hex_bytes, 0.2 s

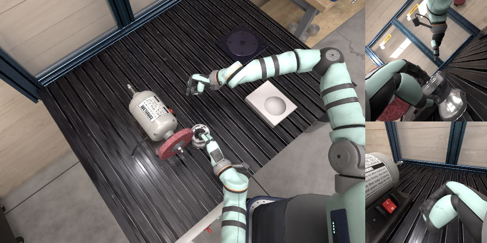R -24 832 447, -55 72 -43, -61 0 79, 0, tips 18 37 68, 15 39 104, 5 36 63. L 38 869 268, -36 72 60, 37 70 -61, 36, tips 12 -15 105, 17 -64 106, 4 -64 105. Camera 943, -5 93 37, 100 5 0

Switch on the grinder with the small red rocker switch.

800800800800800800FFF8008008008008008008008008008008008008008008008C8800800800800800800800800800
